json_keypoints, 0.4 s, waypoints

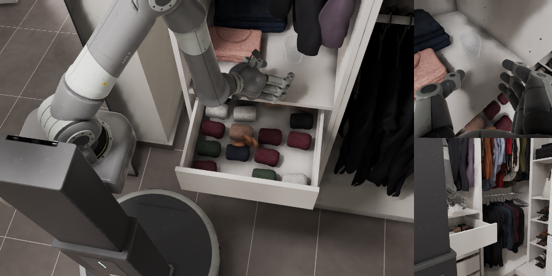R 450 -436 281, 64 -54 -55, -64 -77 1, 77, tips 0 -52 176, 30 49 178, 0 49 178, -30 49 178. Camera -393 -494 1465, 44 16 -88, 19 -98 -8
{"arm": {"points": [374.0, -371.2, 348.0, 481.5, -398.2, 281.0, 419.3, -473.0, 281.9], "thumb": [0.0, -51.5, 175.8], "index": [30.3, 49.0, 178.3], "middle": [0.0, 49.1, 178.0], "ring": [-30.3, 49.2, 178.0]}}

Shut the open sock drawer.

{"arm": {"points": [214.3, -376.0, 327.1, 323.0, -380.0, 256.6, 275.9, -466.0, 256.9], "thumb": [0.0, -51.8, 175.8], "index": [30.3, 49.3, 178.3], "middle": [0.0, 49.4, 178.0], "ring": [-30.3, 49.1, 178.1]}}
